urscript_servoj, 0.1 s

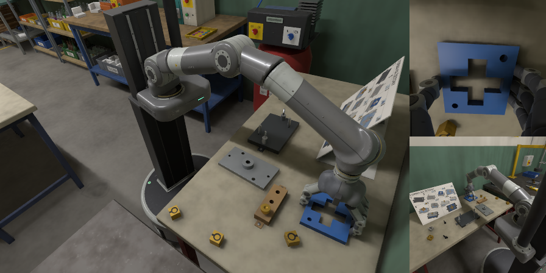R joints -9 65 -7 50 -15 78 -35, 798 74 24, 0 0 -100, 96 28 0, 122, tips 0 -76 177, 30 70 179, 0 70 178, -30 70 178. Torso joints 710. Base. Camera 907 -425 725, -62 43 -66, 64 76 -10
servoj([-0.1489, 1.1286, -0.1136, 0.8697, -0.2704, 1.3535, -0.6157])
rq_move(51)
set_thumb([0.000, -0.076, 0.177])
set_index([0.030, 0.070, 0.179])
set_middle([0.000, 0.070, 0.178])
set_ring([-0.030, 0.070, 0.178])
set_torso([0.710])
set_base([0.000, 0.000, 0.0000])

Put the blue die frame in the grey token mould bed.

servoj([-0.1514, 1.0999, -0.1159, 0.8807, -0.2781, 1.3736, -0.6224])
rq_move(75)
set_thumb([0.000, -0.044, 0.178])
set_index([0.030, 0.051, 0.180])
set_middle([0.000, 0.050, 0.179])
set_ring([-0.030, 0.050, 0.179])
set_base([0.000, 0.000, -0.0001])
